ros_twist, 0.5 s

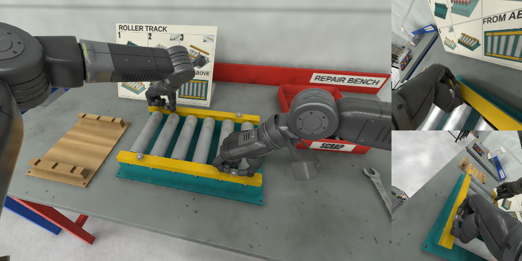R 416 -14 68, 0 0 -100, 3 100 0, 6, tips 18 33 107, 18 63 108, 6 44 74, -10 40 66, -21 39 59. L 635 232 67, 0 0 -100, -53 -85 0, 5, tips 18 -33 107, 18 -63 108, 6 -43 74, -10 -40 66, -21 -39 60. Base. Camera 159 18 463, 69 16 -70, 20 -98 -3

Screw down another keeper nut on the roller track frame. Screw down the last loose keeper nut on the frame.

right_twist: {linear: {x: 0.001, y: -0.001, z: 0.000}, angular: {x: 0.00, y: 0.00, z: -0.37}}
right_gripper: {position: 0.000}
right_thumb: {thumb_x: 0.002, thumb_y: 0.011, thumb_z: -0.004}
right_index: {index_x: 0.002, index_y: -0.011, index_z: -0.005}
right_middle: {middle_x: 0.000, middle_y: 0.000, middle_z: -0.012}
right_ring: {ring_x: 0.000, ring_y: 0.000, ring_z: -0.011}
right_little: {little_x: 0.002, little_y: 0.002, little_z: -0.009}
left_twist: {linear: {x: 0.001, y: 0.002, z: 0.000}, angular: {x: 0.00, y: 0.00, z: -0.37}}
left_gripper: {position: 0.000}
left_thumb: {thumb_x: 0.002, thumb_y: -0.013, thumb_z: -0.004}
left_index: {index_x: 0.002, index_y: 0.009, index_z: -0.004}
left_middle: {middle_x: 0.000, middle_y: 0.000, middle_z: -0.011}
left_ring: {ring_x: 0.000, ring_y: 0.000, ring_z: -0.009}
left_little: {little_x: 0.001, little_y: 0.000, little_z: -0.007}
cmd_vel: {linear: {x: 0.000, y: 0.000}, angular: {z: 0.000}}
